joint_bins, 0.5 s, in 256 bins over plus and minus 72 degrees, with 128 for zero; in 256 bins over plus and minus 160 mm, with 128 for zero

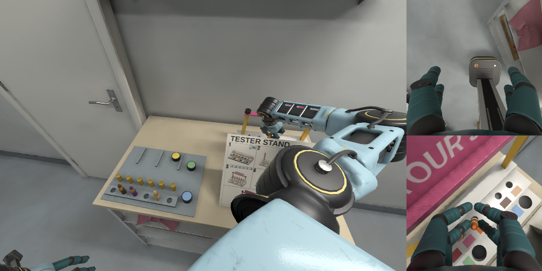R joints 97 117 -118 98 -130 71 9, 205 -716 125, -13 -50 -85, -97 24 0, 1, tips 19 -10 130, 19 7 129, -19 14 131, -19 -13 131. L joints 49 47 -67 119 -118 96 -24, 383 149 119, 0 0 -100, 0 -100 0, 112, tips 19 66 131, 19 -66 131, -19 -66 131, -19 66 131. Torso joints 813. Base. Head -50 45. Camera 105 -66 666, 45 -55 -70, -77 -64 0

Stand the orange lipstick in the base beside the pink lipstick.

128 128 128 128 128 128 128 2 128 128 128 128 128 128 128 128 128 128 128 128 128 128 128 128 128 128 128 255 128 128 128 128 128 128 128 128 128 128 128 128 128 128 128 128 128 128
